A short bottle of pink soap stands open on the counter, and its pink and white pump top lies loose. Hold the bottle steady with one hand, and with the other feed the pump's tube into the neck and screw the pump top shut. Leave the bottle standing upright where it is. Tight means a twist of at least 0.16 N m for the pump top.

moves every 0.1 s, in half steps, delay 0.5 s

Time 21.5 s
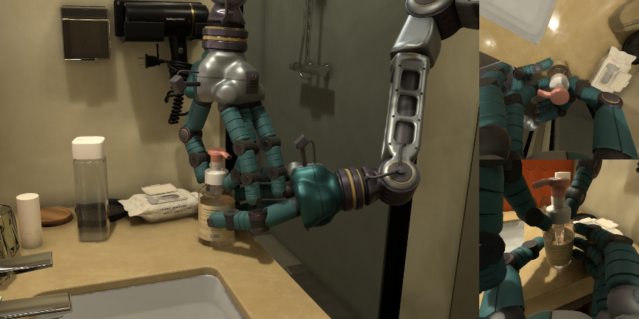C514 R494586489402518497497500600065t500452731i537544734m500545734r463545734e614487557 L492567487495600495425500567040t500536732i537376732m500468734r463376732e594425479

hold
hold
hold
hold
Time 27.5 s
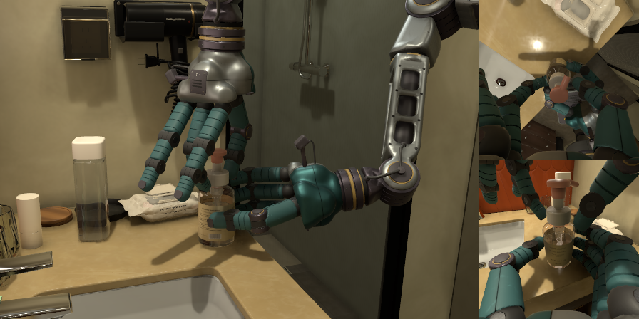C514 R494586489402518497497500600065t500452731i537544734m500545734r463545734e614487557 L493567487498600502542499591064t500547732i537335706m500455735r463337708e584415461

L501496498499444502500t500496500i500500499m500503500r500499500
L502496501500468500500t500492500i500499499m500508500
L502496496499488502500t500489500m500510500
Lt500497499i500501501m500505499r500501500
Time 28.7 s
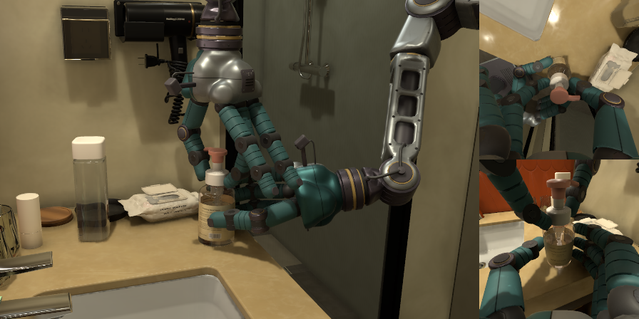C514 R494586489402518497497500600065t500452731i537544734m500545734r463545734e614487557 L493567487500600500426500567042t500538731i537343712m500467734r463347716e590424474

Li500511506r500502501
Li500510505r500508505
Li500509504r500510505
Li500507503r500506503
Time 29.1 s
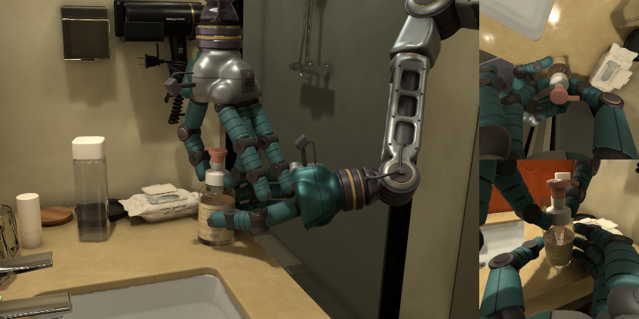C514 R494586489402518497497500600065t500452731i537544734m500545734r463545734e614487557 L493567487500600500426500567041t500536731i537356722m500467734r463357724e590424474

Lr500504502
Lr500506502
hold
hold
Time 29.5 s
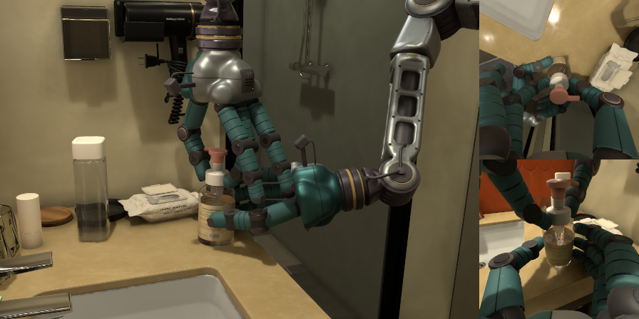C514 R494586489402518497497500600065t500452731i537544734m500545734r463545734e614487557 L493567487500600500426500567041t500536731i537369729m500467734r463360725e590424474

Lr500503501
hold
hold
hold
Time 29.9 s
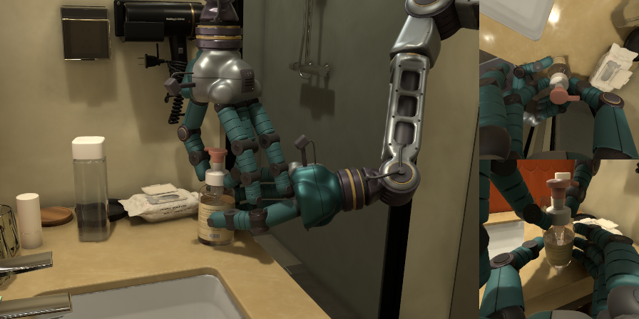C514 R494586489402518497497500600065t500452731i537544734m500545734r463545734e614487557 L493567487500600500426500567041t500536731i537375732m500467734r463370730e590424474

hold
hold
hold
hold
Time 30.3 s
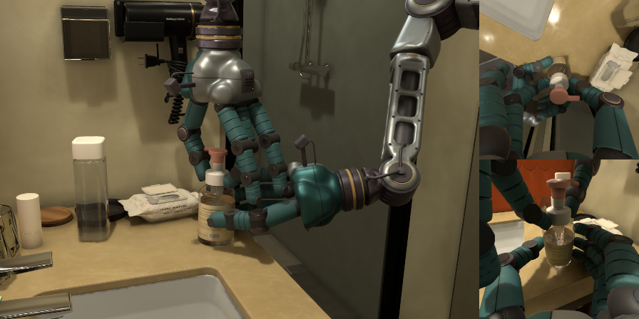C514 R494586489402518497497500600065t500452731i537544734m500545734r463545734e614487557 L493567487500600500426500567041t500536731i537375732m500467734r463375732e590424474

hold
hold
hold
hold
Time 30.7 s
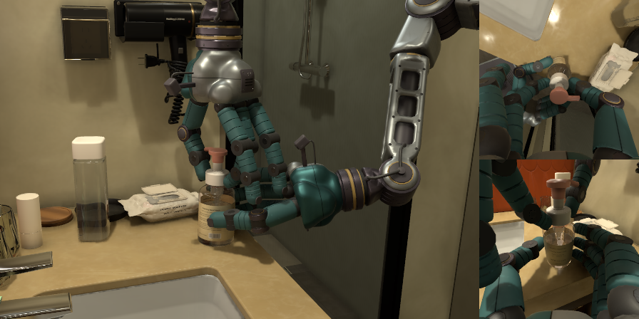C514 R494586489402518497497500600065t500452731i537544734m500545734r463545734e614487557 L493567487500600500426500567041t500536731i537375732m500467734r463376732e590424474

hold
hold
hold
hold
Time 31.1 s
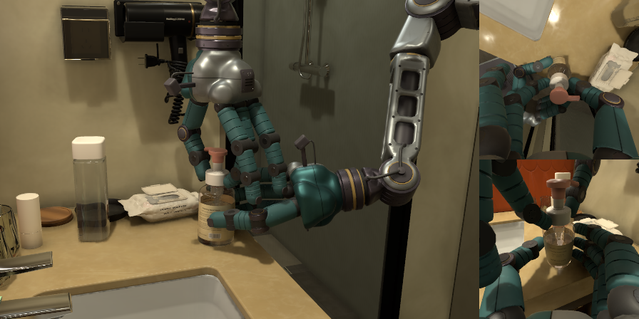C514 R494586489402518497497500600065t500452731i537544734m500545734r463545734e614487557 L493567487500600500426500567041t500536731i537375732m500467734r463376732e590424474

hold
hold
hold
hold
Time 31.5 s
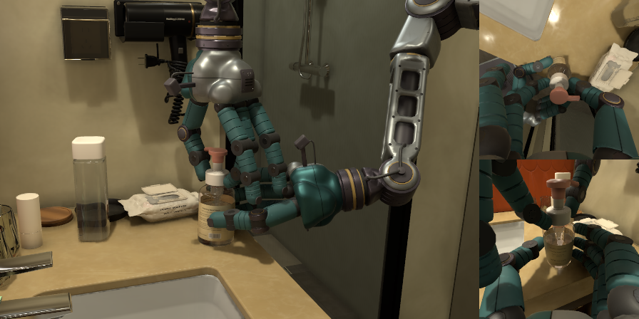C514 R494586489402518497497500600065t500452731i537544734m500545734r463545734e614487557 L493567487500600500426500567041t500536731i537375732m500467734r463376732e590424474

hold
hold
hold
hold
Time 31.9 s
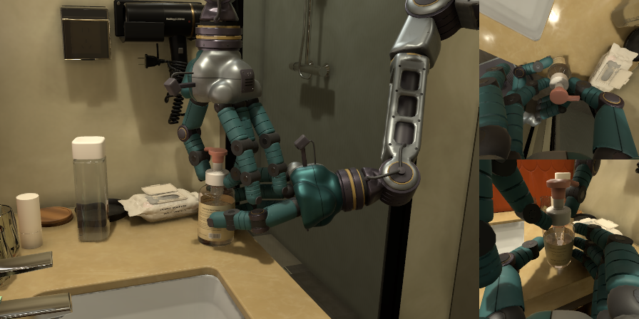C514 R494586489402518497497500600065t500452731i537544734m500545734r463545734e614487557 L493567487500600500426500567041t500536731i537375732m500467734r463376732e590424474

hold
hold
hold
hold
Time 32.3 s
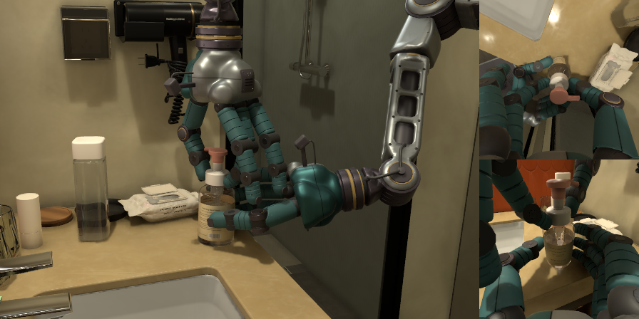C514 R494586489402518497497500600065t500452731i537544734m500545734r463545734e614487557 L493567487500600500426500567041t500536731i537375732m500467734r463376732e590424474

hold
hold
hold
hold
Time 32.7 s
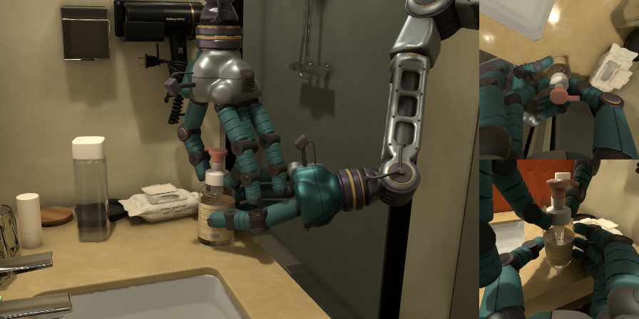C514 R494586489402518497497500600065t500452731i537544734m500545734r463545734e614487557 L493567487500600500426500567041t500536731i537375732m500467734r463376732e590424474

hold
hold
hold
hold
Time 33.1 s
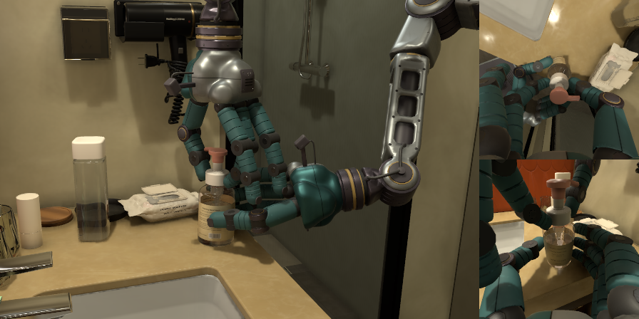C514 R494586489402518497497500600065t500452731i537544734m500545734r463545734e614487557 L493567487500600500426500567041t500536731i537375732m500467734r463376732e590424474

L503496499500520500500
L503496499500546500500
L503496499499574502500
L501496498502594501500
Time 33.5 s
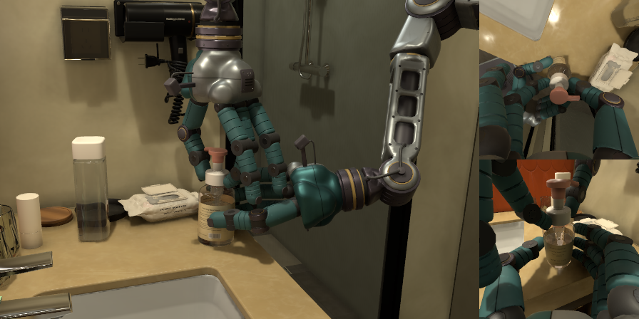C514 R494586489402518497497500600065t500452731i537544734m500545734r463545734e614487557 L493567487500600500426500567041t500536731i537375732m500467734r463376732e590424474

L503496499502604501500
L501496498502606501500
L503496499500606500500
L503496499500606500500
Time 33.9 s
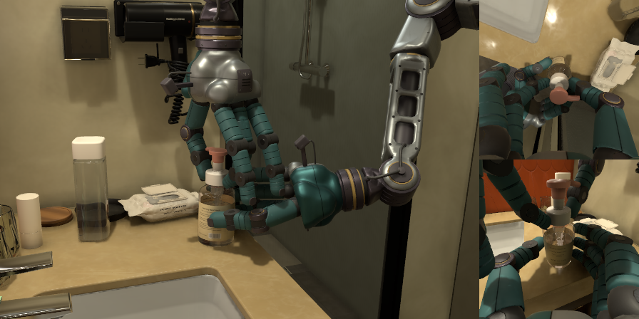C514 R494586489402518497497500600065t500452731i537544734m500545734r463545734e614487557 L493567487500600499436501577041t500536731i537375732m500467734r463376732e589423473

L503496499501606498500
L503496499503606499500
L503496499503604499500
L503496497501604498500e473504463
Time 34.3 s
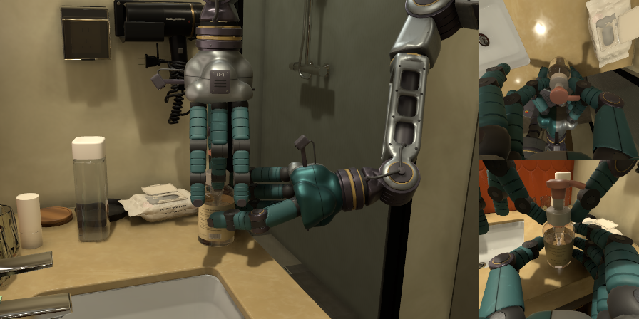C514 R494586489402518497497500600065t500452731i537544734m500545734r463545734e614487557 L493567487500600499502501600041t500536731i537375732m500467734r463376732e586419467

L503496497501604498500
L503496499501606498500
L502496496501604498500
L503496497499602497500
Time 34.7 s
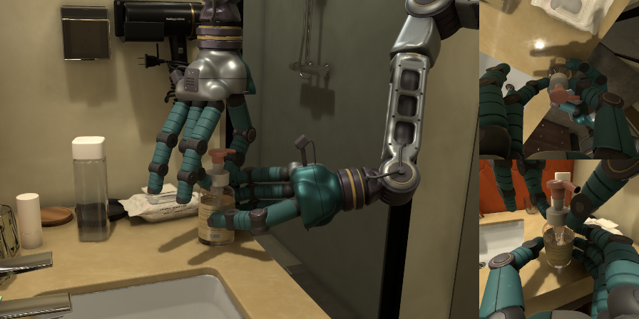C514 R494586489402518497497500600065t500452731i537544734m500545734r463545734e614487557 L492567487499600499571501571041t500536731i537375732m500467734r463376732e582416459

L503496499500588500500
L503496499500570500500t500495499m500509498
L503496499501546498500t500498500m500503500
L503496499501526498500t500501500m500499500
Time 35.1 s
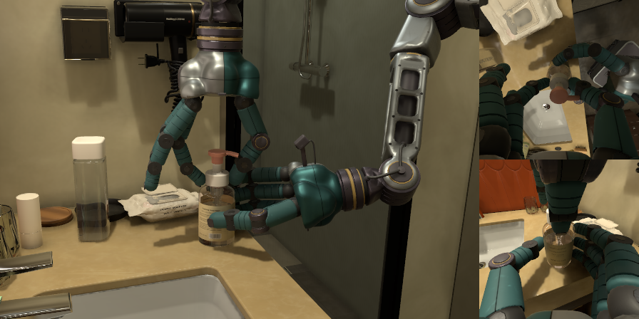C514 R494586489402518497497500600065t500452731i537544734m500545734r463545734e614486557 L492567487499600500600501503041t500536731i537375732m500467734r463376732e578414451

L501496498500504500500t500501500
L503496499500486500500t500502500m500498500
L504496500500460500500t500503500m500498500
L503496499500438500500t500506500i500493497m500494500r500493497
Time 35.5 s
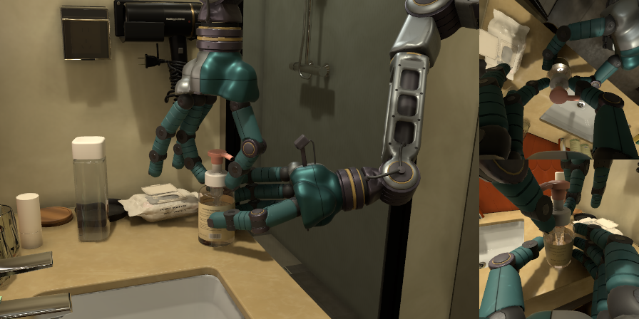C514 R494586489402518497497500600065t500452731i537544734m500545734r463545734e614486557 L492567487499600500582501442041t500536731i537375732m500467734r463376732e574414443

L503498499501412498500t500508500i500479489m500492500r500477488
L502498501501392498500t500507500i500478488m500493500r500473485
L502498501501382498500i500479486r500475484e520520553
L504496502500382500500i500481486r500483487
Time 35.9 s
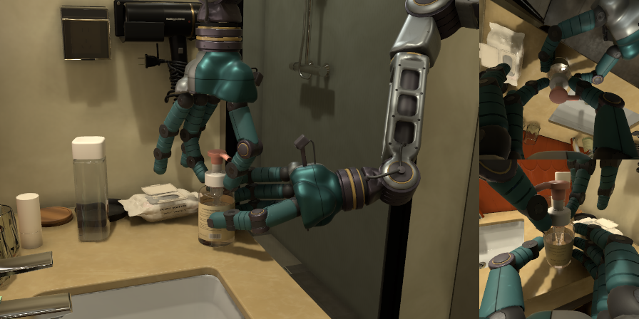C514 R494586489402518497497500600065t500452731i537544734m500545734r463545734e614486557 L493567487500600500577500436045t500538731i537375732m500465734r463376732e573414442

L504496502500384500500i500485488r500489491
L503496499500384500500i500490492r500494494
L501496498500384500500r500497497
L503498499500384500500r500498498
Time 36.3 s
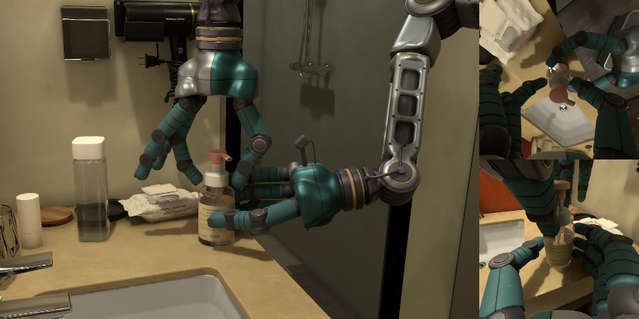C514 R494586489402518497497500600065t500452731i537544734m500545734r463545734e614486557 L493567487500600500599500488060t500545731i537358723m500457734r463355722e576414448

L502498501499386502500
L503498499499386502500
L502496501499388502500
L503496499499392502500t500499500m500502500
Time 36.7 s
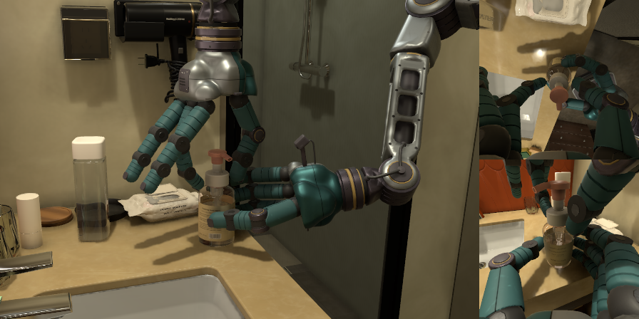C514 R494586489402518497497500600065t500452731i537544734m500545734r463545734e614486557 L493567487501600500574500567063t500547731i537338708m500456734r463338708e581416458

L502498501499406502500r500501501
L503498499499424502500t500496500i500506505m500507499r500506506
L501498498499450502500i500499500m500503500r500499500
L501496498500472500500t500492500m500507500r500499499e502522514
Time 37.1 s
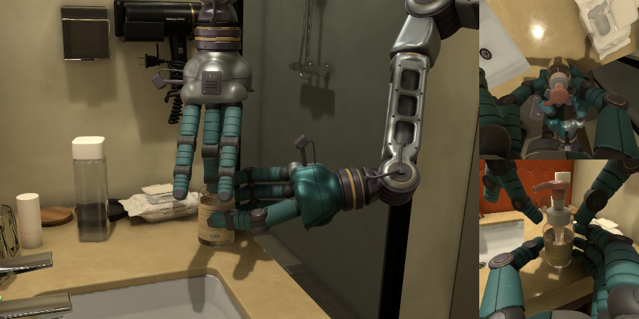C514 R494586489402518497497500600065t500452731i537544734m500545734r463545734e614486557 L493567487501600500500500600063t500547731i537336707m500455734r463336706e585419466

L502496501500490500500t500489501m500509501
Lt500499500i500499499m500502500
Lt500496499i500505504m500507498r500500499
Lt500494498i500510508m500512496r500505504
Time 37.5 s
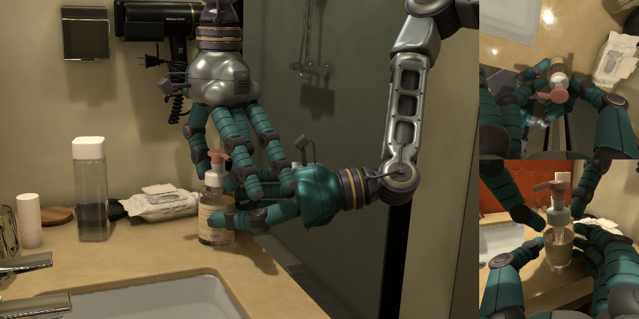C514 R494586489402518497497500600065t500452731i537544734m500545734r463545734e614487557 L493567487500600500435500576059t500546731i537337708m500458734r463337708e589423472

L503498499500500500500t500492498i500510508m500513497r500509507
L503496499t500492498i500510508m500512497r500508506
Li500510507r500506504
Li500511507r500503502
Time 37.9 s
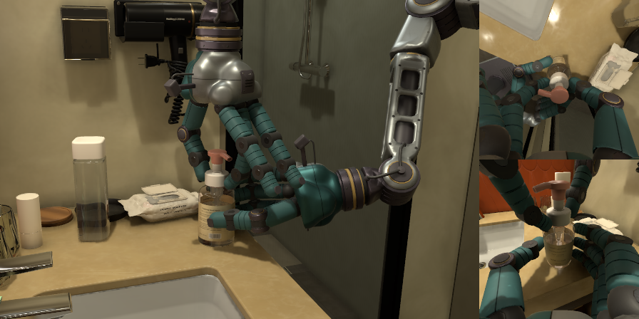C514 R494586489402518497497500600065t500452731i537544734m500545734r463545734e614486557 L493567487500600500426500567044t500537732i537336707m500465735r463340710e590424474

Li500511507
Li500511507r500498498
Li500511506
Li500511506
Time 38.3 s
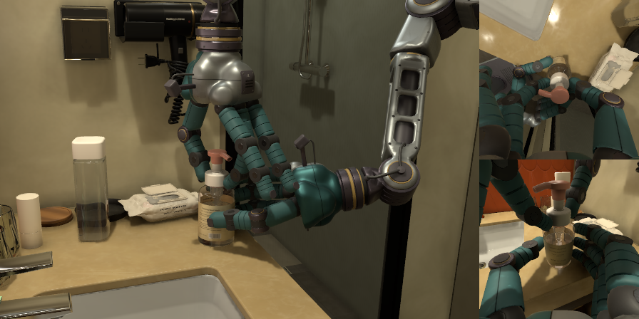C514 R494586489402518497497500600065t500452731i537544734m500545734r463545734e614486557 L493567487500600500426500567041t500537731i537347716m500468734r463354721e590424475

Li500511505r500494496
hold
hold
hold
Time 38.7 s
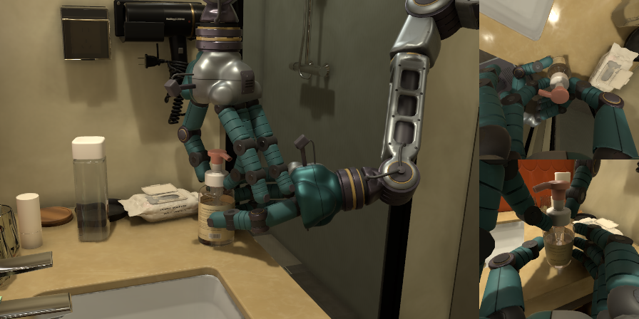C514 R494586489402518497497500600065t500452731i537544734m500545734r463545734e614486557 L493567487500600500426500567041t500537731i537361725m500468734r463362727e590424475

hold
hold
hold
L501496498
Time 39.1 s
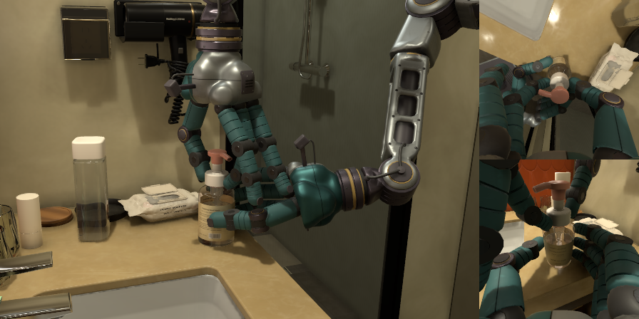C514 R494586489402518497497500600065t500452731i537544734m500545734r463545734e614486557 L493567487500600500426500567041t500537731i537374731m500468734r463365728e590424475

hold
hold
hold
hold
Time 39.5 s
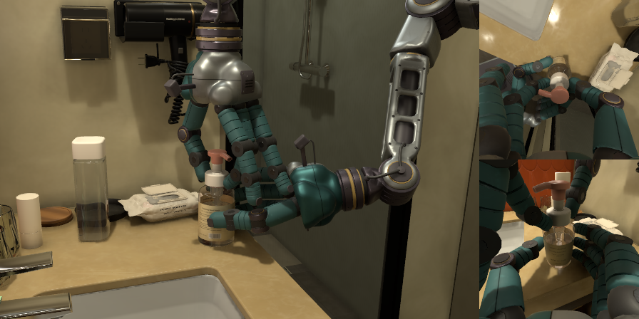C514 R494586489402518497497500600065t500452731i537544734m500545734r463545734e614486557 L493567487500600500426500567041t500537731i537375731m500468734r463364728e590424475

hold
hold
hold
hold
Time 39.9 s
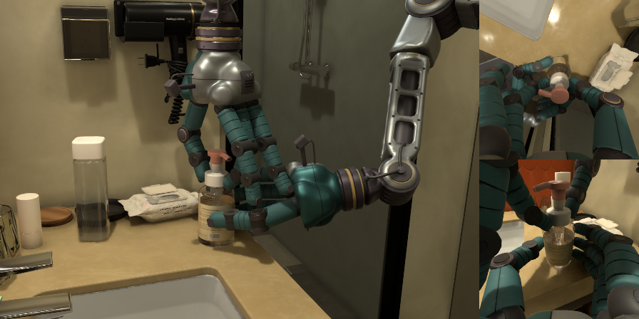C514 R494586489402518497497500600065t500452731i537544734m500545734r463545734e614486557 L493567487500600500426500567041t500537731i537375731m500468734r463364728e590424474

hold
L503496499500518500500
L503496499499538502500t500487496i500497499m500520493r500492495
L503496499499560502500t500481494m500529489
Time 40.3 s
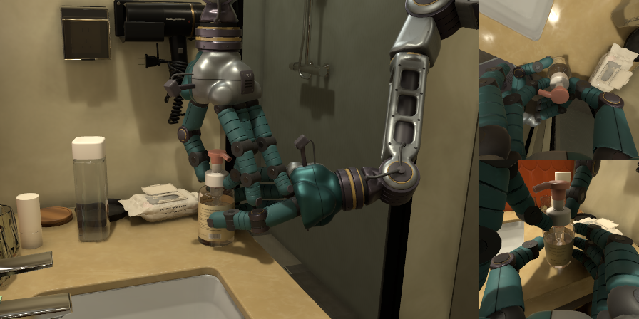C514 R494586489402518497497500600065t500452731i537544734m500545734r463545734e614486557 L493567487500600500426500567041t500537731i537375731m500468734r463364728e590424474

L503496499500576500500t500480494i500499500m500530489r500494496
L501496498500586500500i500502501
L501496498500586500500i500503501m500530489
L503496499501572498500r500502501
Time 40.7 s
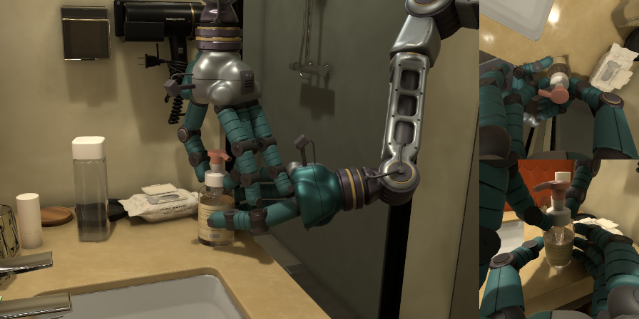C514 R494586489402518497497500600065t500452731i537544734m500545734r463545734e614486557 L493567487500600500428500570041t500537731i537375731m500468734r463364728e590424474

L503496499501558498500
L501496498503546499500r500504502
L503496499502540501500r500504502
L503496499500538500500r500505503
